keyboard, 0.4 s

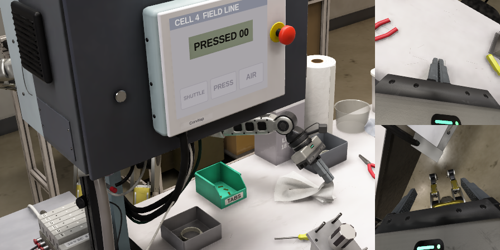R -416 817 1756, 0 100 0, -99 0 17, 110. L 364 964 1554, 57 74 -37, -57 4 -82, 2. Camera 1033, -3 44 90, 100 6 0

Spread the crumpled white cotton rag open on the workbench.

L> d7 f34 l1 x2
